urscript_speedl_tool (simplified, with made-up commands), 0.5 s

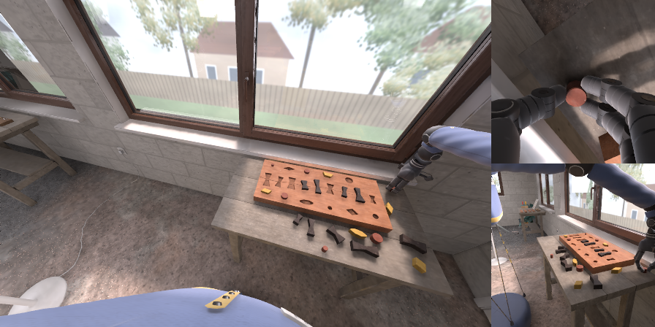R 842 763 567, 0 100 0, -79 0 -61, 16, tips 0 -19 176, 15 19 178, -15 20 178. Base. Camera 792, 0 71 71, 100 1 0

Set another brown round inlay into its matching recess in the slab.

speedl(in_tool([0.003, 0.048, -0.087, 0.00, 0.00, 0.00]), a=5)
rq_move(255)
set_thumb([0.000, 0.005, -0.002])
set_index([0.000, -0.005, -0.001])
set_middle([0.000, -0.007, -0.001])
set_base([0.000, 0.000, 0.000])
